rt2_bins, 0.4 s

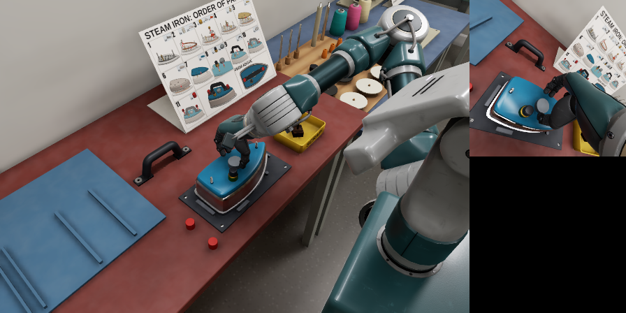R 433 -168 102, -1 -1 -100, 97 -25 0, 44, tips 15 17 124, 24 76 125, 6 76 125, -10 40 66, -21 39 60. Base. Camera 113 308 707, 38 -57 -72, -83 -56 0

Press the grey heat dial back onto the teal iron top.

0 128 128 120 128 128 129 140 128 128 128 128 128 128 128 128 128 128 128 128 128 128 128 128 128 128
